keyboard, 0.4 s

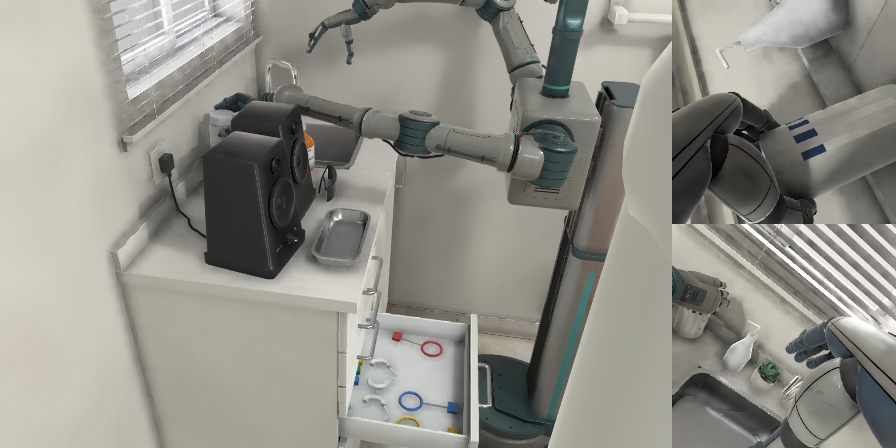R -19 434 1582, -21 98 -4, -97 -20 16, 93, tips 15 -10 122, 21 103 119, 4 105 123, -13 105 119, -28 102 98. L -302 583 1422, -88 41 -23, 25 -1 -97, 61, tips 16 -10 123, 21 -89 123, 4 -85 123, -12 -98 122, -28 -84 106. Camera 1161, 0 53 85, 100 0 0

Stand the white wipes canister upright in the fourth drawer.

L> d22 r63 s5 x15 little 0 -5 -1
